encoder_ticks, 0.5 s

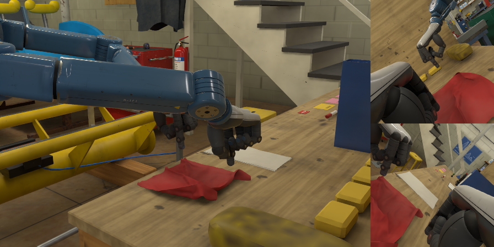R joints 85 54 -94 60 138 -52 -71, 901 -459 973, 18 17 -97, 54 81 24, 0, tips 30 63 114, 24 68 177, 9 62 106, -14 57 94, -32 55 85. L joints 80 15 -96 90 32 -30 58, 789 -246 951, 26 -34 -90, -58 69 -43, 0, tips 30 -63 114, 24 -68 177, 9 -62 105, -14 -57 94, -31 -55 85. Torso joints 380. Camera 681 -1382 1345, 10 96 -28, 99 -11 -1
3014,2667,984,2726,3614,1453,1235,0,30,63,114,24,68,177,9,62,106,-14,57,94,-32,55,85,2961,2222,952,3069,2410,1708,2703,0,30,-63,114,24,-68,177,9,-62,105,-14,-57,94,-31,-55,85,380

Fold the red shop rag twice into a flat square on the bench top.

2982,2776,958,2908,3598,1664,1359,0,30,63,114,24,68,176,9,62,106,-14,57,94,-32,55,85,2902,2126,954,2943,2363,1880,2654,0,30,-64,115,24,-68,177,9,-62,106,-14,-57,94,-32,-55,85,380
